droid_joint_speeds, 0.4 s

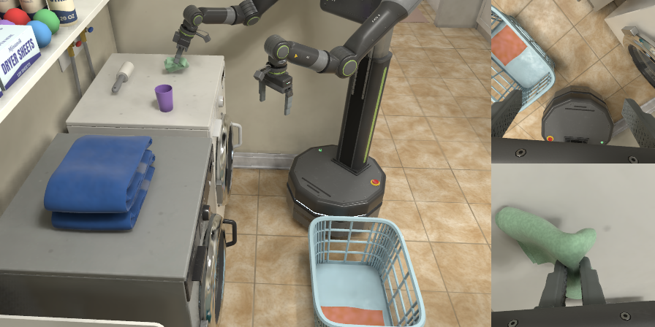R joints 26 37 76 21 -83 37, 604 -515 927, 33 -26 -91, 64 77 1, 13. L joints 46 -8 72 -2 -116 15, 603 81 972, 0 0 -100, 0 -100 0, 110. Torso joints 804. Camera 1517 951 1751, -51 -57 -64, -74 67 0

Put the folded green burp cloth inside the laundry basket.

[0.21, -0.11, 0.27, 0.06, -0.52, 0.53, 0.94, -0.01, 0.00, 0.04, 0.03, 0.02, -0.06, 0.00, 0.000]
